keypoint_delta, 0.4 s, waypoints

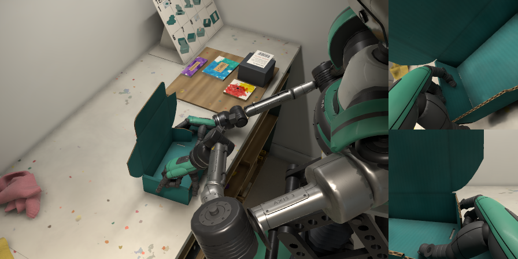R -22 898 851, -58 59 -56, -82 -41 40, 56, tips 48 1 121, 22 102 125, 7 44 74, -10 40 66, -20 40 58. L -24 851 629, -3 98 -20, 96 -3 -29, 50, tips 15 1 124, 24 -85 123, 10 -42 69, -10 -41 65, -28 -95 107. Base. Camera 906, 2 70 72, 100 -2 0

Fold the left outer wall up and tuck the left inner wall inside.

R501513497504505501497501503t485495503i501494502r500500500l499500501 L497501500503498494494498496t500500500i499500500m500500500l500501500 B500500500
